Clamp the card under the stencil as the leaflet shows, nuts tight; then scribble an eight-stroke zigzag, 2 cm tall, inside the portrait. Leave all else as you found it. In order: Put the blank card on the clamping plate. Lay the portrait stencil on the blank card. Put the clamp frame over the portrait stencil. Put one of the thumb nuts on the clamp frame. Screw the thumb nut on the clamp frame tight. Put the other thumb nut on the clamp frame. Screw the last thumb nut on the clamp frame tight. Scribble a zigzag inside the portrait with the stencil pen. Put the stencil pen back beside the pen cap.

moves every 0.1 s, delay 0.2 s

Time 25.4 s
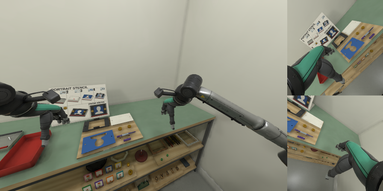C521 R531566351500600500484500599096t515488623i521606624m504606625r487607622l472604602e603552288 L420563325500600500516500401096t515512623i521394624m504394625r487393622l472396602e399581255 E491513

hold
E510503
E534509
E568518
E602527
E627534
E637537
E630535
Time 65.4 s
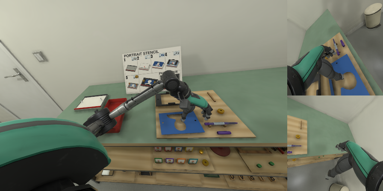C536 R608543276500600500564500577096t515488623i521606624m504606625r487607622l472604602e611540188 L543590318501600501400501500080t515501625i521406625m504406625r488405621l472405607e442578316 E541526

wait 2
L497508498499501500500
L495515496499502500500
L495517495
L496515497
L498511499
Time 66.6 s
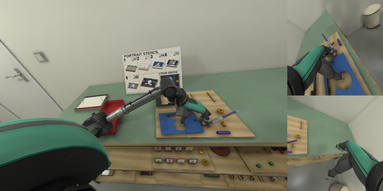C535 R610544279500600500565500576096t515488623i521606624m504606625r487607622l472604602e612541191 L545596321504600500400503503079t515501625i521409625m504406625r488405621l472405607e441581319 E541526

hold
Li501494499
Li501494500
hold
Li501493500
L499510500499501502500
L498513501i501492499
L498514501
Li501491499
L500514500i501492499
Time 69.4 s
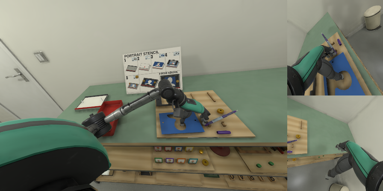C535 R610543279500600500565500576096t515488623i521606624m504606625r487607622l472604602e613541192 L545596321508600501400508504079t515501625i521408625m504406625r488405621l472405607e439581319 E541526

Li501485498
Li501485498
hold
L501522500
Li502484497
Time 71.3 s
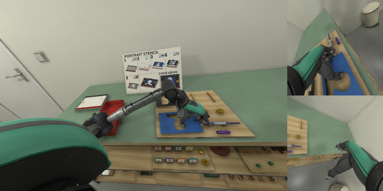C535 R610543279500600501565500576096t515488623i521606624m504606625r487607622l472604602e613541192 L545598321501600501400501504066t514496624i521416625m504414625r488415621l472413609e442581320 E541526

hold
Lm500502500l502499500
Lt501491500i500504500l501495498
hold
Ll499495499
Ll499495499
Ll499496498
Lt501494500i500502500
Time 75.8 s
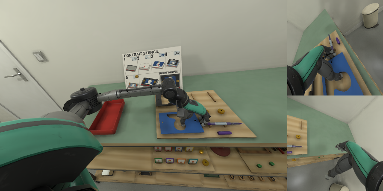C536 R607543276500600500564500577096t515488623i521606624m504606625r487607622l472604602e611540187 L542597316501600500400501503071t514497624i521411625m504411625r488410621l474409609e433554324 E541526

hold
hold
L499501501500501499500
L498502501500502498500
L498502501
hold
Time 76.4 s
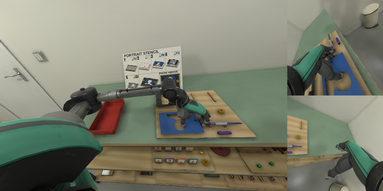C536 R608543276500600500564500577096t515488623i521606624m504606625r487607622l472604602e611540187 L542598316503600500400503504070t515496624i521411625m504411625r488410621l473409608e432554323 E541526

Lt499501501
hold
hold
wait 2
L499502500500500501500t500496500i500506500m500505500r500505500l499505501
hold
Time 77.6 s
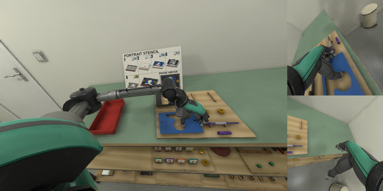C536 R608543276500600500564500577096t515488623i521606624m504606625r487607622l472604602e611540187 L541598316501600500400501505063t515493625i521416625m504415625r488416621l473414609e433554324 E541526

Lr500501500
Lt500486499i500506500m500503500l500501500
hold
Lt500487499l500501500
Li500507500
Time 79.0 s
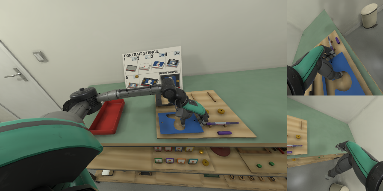C536 R608543276500600500564500577096t515488623i521606624m504606625r487607622l472604602e611540187 L541598316501600500400501505061t515493624i521417626m504416625r487418622l473415608e433554324 E541526

Ll499495499
Ll499495499
Ll499495499
hold
hold
L500497501
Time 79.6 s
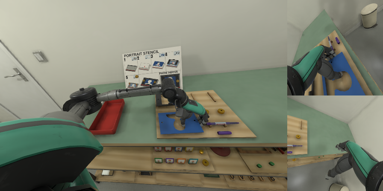C536 R608543276500600500564500577096t515488623i521606624m504606625r487607622l472604602e611540187 L541598316501600500400501505061t515493624i521417626m504416625r487418622l472405607e433554324 E541526

L499493501
L500488501
L500486499l499496498
L500485499
L500487500l499496498
L500489500l499496498
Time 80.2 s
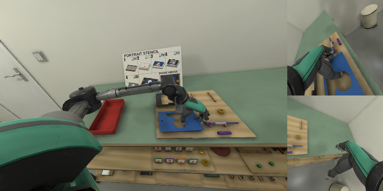C536 R607543276500600500564500577096t515488623i521606624m504606625r487607622l472604602e611540187 L541592316502600500400502505061t515492624i521416626m504416625r487418622l471403605e433553324 E541526

L500491500l499496498
Ll499496498
hold
hold
Ll498494496
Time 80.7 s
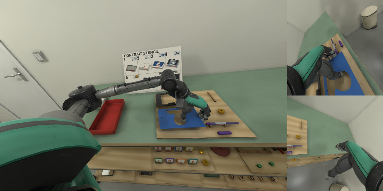C536 R607543276500600500564500577096t515488623i521606624m504606625r487607622l472604602e611540187 L541589317501600500400501505061t515492624i521416626m504416625r487418622l470397602e433552324 E541526

Ll498494496
Ll498494496
Ll498494496
Ll498494496
Ll499495496
hold
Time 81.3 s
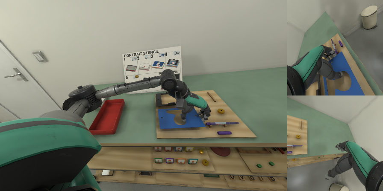C536 R608543276500600500564500577096t515488623i521606624m504606625r487607622l472604602e611540187 L541589317501600500400501505061t515492624i521416626m504416625r487418622l467387596e433552324 E541526

Li499509500m500507500l500498498
hold
hold
Lt500489500i500507499m500505499
Li500506499m500504499
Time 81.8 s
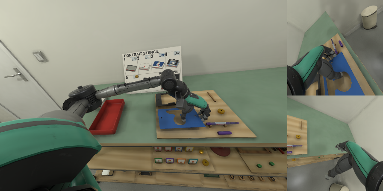C536 R608543276500600500564500577096t515488623i521606624m504606625r487607622l472604602e611540187 L541589317501600500400501505061t515494624i521418626m504418626r487418622l466384593e433552324 E541526

hold
hold
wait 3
L499496500500496500500
L498492501500492500500
L494488504501487500500
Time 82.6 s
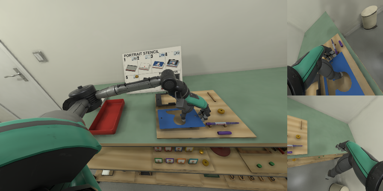C536 R608543276500600500564500577096t515488623i521606624m504606625r487607622l472604602e611540187 L541589317501600500400501503061t515494624i521418625m504418626r487418622l466384593e433552324 E541526

L490488506501484500500
L485488509501481500500
L480490512501480500500
L475492516501479501500
L470495520500479501500
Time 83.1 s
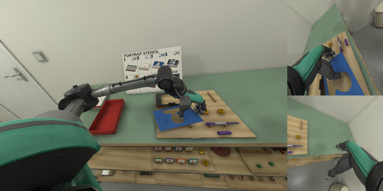C536 R608543276500600500564500577096t515488623i521606624m504606625r487607622l472604602e611540187 L535583320502600501403502474061t515494624i521418625m504418626r487418622l466384593e427549323 E541526

L465497522500479501500
L460499524501479501500
L457499525501479501500
L456499525500479500500
L456498525500480501500
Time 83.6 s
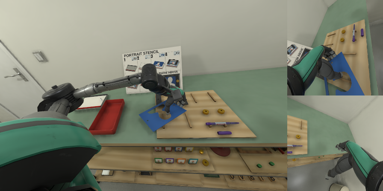C536 R607543276500600500564500577096t515488623i521606624m504606625r487607622l472604602e611540187 L519582331500600503417502444061t515494624i521418625m504418626r487418622l466384593e412543315 E541526

L456499524501480501500
L457499524501479501500
L457501524500479501500
L456501524500479501500e483490479
L456501524500479501500
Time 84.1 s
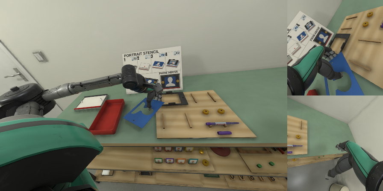C536 R608543276500600500564500577096t515488623i521606624m504606625r487607622l472604602e611540187 L497582343499600503443502418061t515494624i521418625m504418626r487418622l466384593e398535303 E541526

L456499524501479501500
L455498523500479502500
L454499521500479502500
L455500520500479501500
L454500520501480501500
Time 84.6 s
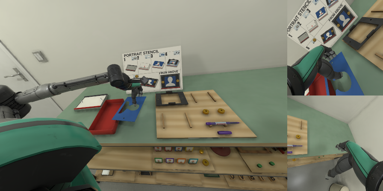C536 R607543276500600500564500577096t515488623i521606624m504606625r487607622l472604602e611540187 L472581356496600502480501402061t515494624i521418625m504418626r487418622l466384593e391530293 E541526

L454499520500480501500e494497488
L453499519500479501500
L454500519500479501500
L453501519500479502500
L453500519500479501500
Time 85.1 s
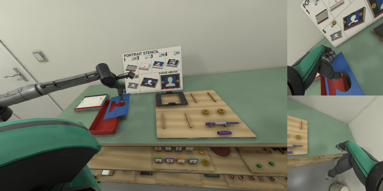C536 R607543276500600500564500577096t515488623i521606624m504606625r487607622l472604602e611540187 L451582365495600501512501401061t515494624i521418625m504418626r487418622l466384593e388527287 E541526

L452500518500479501500
L452500517500479501500
L453500516500479501500
L453499515500479501500m500502500e501504503
L453499515500479501500m500504500
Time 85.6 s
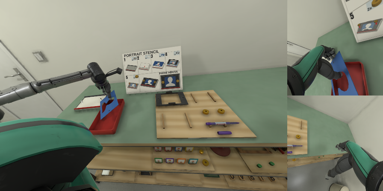C536 R607543276500600500564500577096t515488623i521606624m504606625r487607622l472604602e611540187 L427582374494600498547501412059t515493625i521417625m504421625r487418622l466384593e388526286 E541526

L452500515500479501500
L451500515499480502500m500505500
L452500515499480501500m500505499
L454500514500479501500
L456501512500479501500
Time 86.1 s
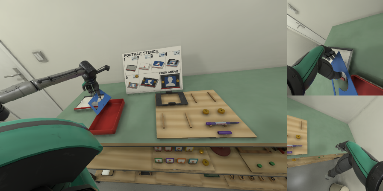C536 R607543276500600500564500577096t515488623i521606624m504606625r487607622l472604602e611540187 L400582382494600494578501437058t515493625i521417625m503421626r487418622l466384593e389527289 E541526

L459502511500479501500
L463505512500479501500
L470509510500479501500
L475513508499480501500
L480513506499481501500
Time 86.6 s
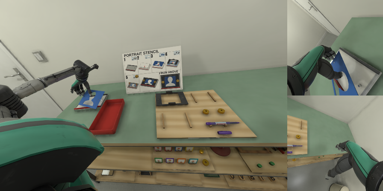C536 R607543276500600500564500577096t515488623i521606624m504606625r487607622l472604602e611540187 L380584388496600492595501470058t515493625i521417625m503422626r487418622l466384593e394532298 E541526

L485513505500483501500
L491510502500487501500
L496507501500492501500
L498503500500496501500
L499500500500498500500i500502500
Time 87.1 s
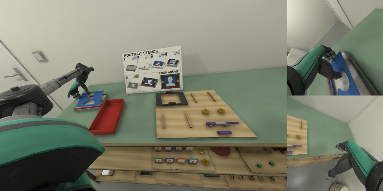C536 R607543276500600500564500577096t515488623i521606624m504606625r487607622l472604602e611540187 L373590389498599490600502496051t515488625i521422625m503423626r487418622l466384593e401538307 E541526

hold
L500500500
hold
hold
hold
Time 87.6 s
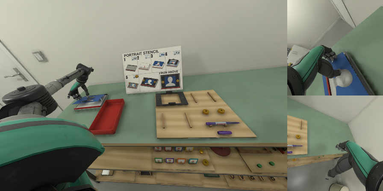C536 R607543276500600500564500577096t515488623i521606624m504606625r487607622l472604602e611540187 L373590389498599490600502498042t515483624i521424625m503426625r487418622l466384593e402538307 E541526

hold
L498499501496499501500t500505500i500495500m501493500l505525514
L497499503492498501500t500510500i500489500m501487500r500494500l506527516
L497500504490497501500t500515500i500484500m500483500r500489500l506520512
L497501503491496501500t500512500l502504503
L498500501494498501500
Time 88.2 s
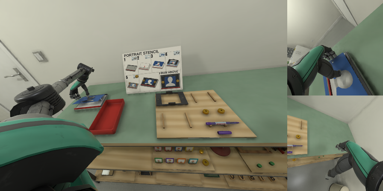C536 R607543276500600500564500577096t515488623i521606624m504606625r487607622l472604602e611540188 L372590390498598480600502500067t515494625i521412625m504412625r487411622l472407608e409542314 E541526

hold
L499499499
L500500499500500500500
L500500500
hold
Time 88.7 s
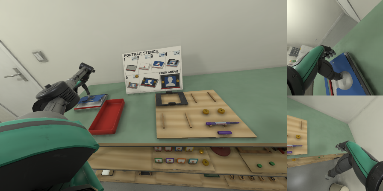C536 R607543276500600500564500577096t515488623i521606624m504606625r487607622l472604602e611540187 L371590390498597476600503501075t515498624i521408625m504408625r487408622l472407608e415543318 E541526

hold
hold
L500503498
L500506497500499500500
L500508497
L500508498
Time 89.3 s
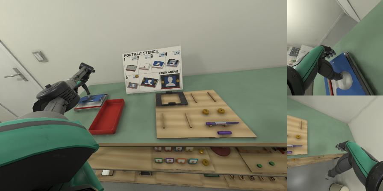C536 R607543276500600500564500577096t515488623i521606624m504606625r487607622l472604602e611540187 L371591390498597476600503501075t515498624i521408625m504408625r487408622l472407608e414543317 E541526

L500506499
L500503499
hold
L499500499
hold
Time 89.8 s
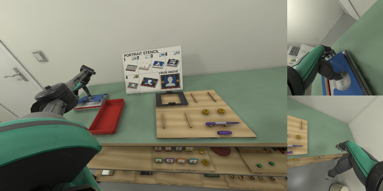C536 R607543276500600500564500577096t515488623i521606624m504606625r487607622l472604602e611540187 L371594389498597476600503502075t515498624i521408625m504408625r487408622l472407608e414544316 E541526

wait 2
Lt500495500i500506500m500505500r500505500l500505501
hold
Li500506500m500505500r500505500l500506501
Lt500496500i500505500m500505500r500505500l499501499
Lt500496500m500505500l499499499
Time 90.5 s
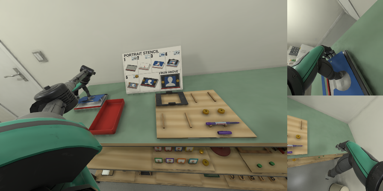C536 R607543276500600500564500577096t515488623i521606624m504606625r487607622l472604602e611540187 L371594389498597476600502502065t515494624i521414625m504413625r487413622l473417611e413544316 E541526

Lt500496500r500503500l499497498
Li500502500m500499500r500505500l499501498
Lt500492500i500504500m501500500r500505500
Lt500487499i500507500m500502500r500502500
hold
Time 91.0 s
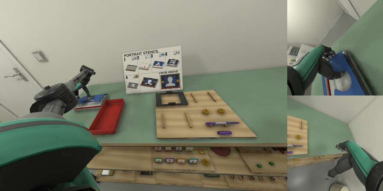C536 R607543276500600500564500577096t515488623i521606624m504606625r487607622l472604602e611540187 L371594389498597476600502502060t516492624i521417625m504416625r487417622l473419610e413544316 E541526

Lt500487499i500508500m500504500r500502500l500502500
Lt499493500m500505500r500501500l500505500
Lt499497500l500506500
Lt499499500i500504500m500502500
Lt499499500i500503500m500499500
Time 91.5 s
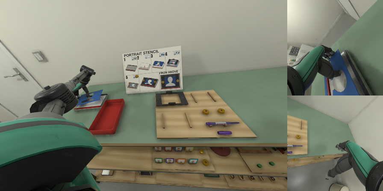C536 R607543276500600500564500577096t515488623i521606624m504606625r487607622l472604602e611540187 L371594389498597476600503502048t515485624i521422625m504421625r487416622l472424609e413544316 E541526

Lt500499500i500502500
Lt500499500i500501500
Lt500499500
Lt500500501i500501500
hold
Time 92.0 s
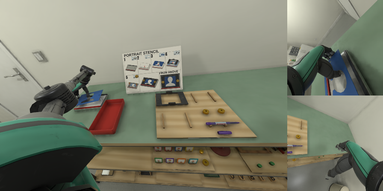C536 R607543276500600500564500577096t515488623i521606624m504606625r487607622l472604602e611540187 L371594389498597476600503502051t515487624i521421625m504420625r487417622l472425609e413544316 E541526

Lt500499500
hold
L501498500499501502500
L502497501499501504500t501499500
L503497501498502505500
